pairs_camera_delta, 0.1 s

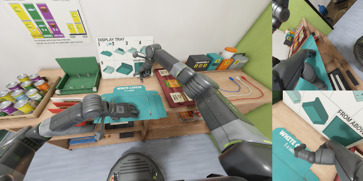R 49 -71 666, -4 95 30, -25 -30 92, 4, tips 85 30 75, 21 54 126, 6 44 74, -10 40 66, -21 39 60. L -66 153 514, -6 47 88, -99 11 -12, 96, tips 13 15 122, 23 -120 117, 4 -123 122, -14 -118 118, -31 -112 97. Base. Head -5 44. Camera 496, 1 -67 -74

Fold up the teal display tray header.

R: grip=+1 thumb thumb_x=+0 thumb_y=+0 thumb_z=+0 index index_x=+0 index_y=+0 index_z=+0 middle middle_x=+0 middle_y=+0 middle_z=+0 ring ring_x=+0 ring_y=+0 ring_z=-1 little little_x=+1 little_y=+0 little_z=-1 | L: position x=+1 y=+6 z=+0 rotation rx=+2.7 ry=+0.0 rz=+0.7 thumb thumb_x=+1 thumb_y=-1 thumb_z=+0 index index_x=+0 index_y=+0 index_z=+0 middle middle_x=+1 middle_y=+0 middle_z=+0 ring ring_x=+0 ring_y=+0 ring_z=+0 little little_x=+0 little_y=+0 little_z=+0 | base forward=+0 left=+0 turn_left=+0.0
